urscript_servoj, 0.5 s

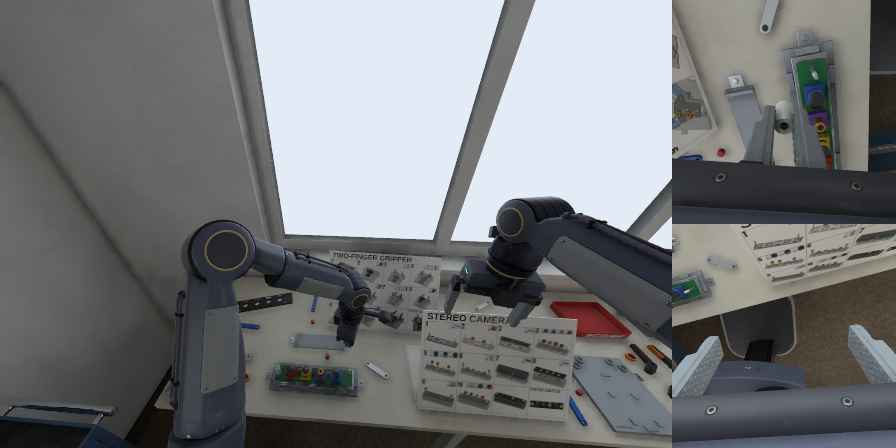R joints -13 8 5 91 -20 88 20, 400 -198 428, 0 0 -100, 0 -100 0, 110. L joints -6 41 21 107 -43 52 -41, 423 68 179, 0 1 -100, -99 10 0, 15. Torso joints 597. Base. Camera 59 21 830, 81 20 -55, 24 -97 0
servoj([-0.2353, 0.1400, 0.0856, 1.5928, -0.3439, 1.5279, 0.3563]) # right
rq_move(0) # right
servoj([-0.0988, 0.7137, 0.3742, 1.8604, -0.7506, 0.9095, -0.7084]) # left
rq_move(221) # left
set_torso([0.597])
set_base([0.000, 0.000, 0.0000])

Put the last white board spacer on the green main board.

servoj([-0.1745, 0.7470, 0.3329, 1.9824, -0.8140, 0.7891, -0.5496]) # left
rq_move(255) # left
set_base([0.000, 0.000, 0.0003])
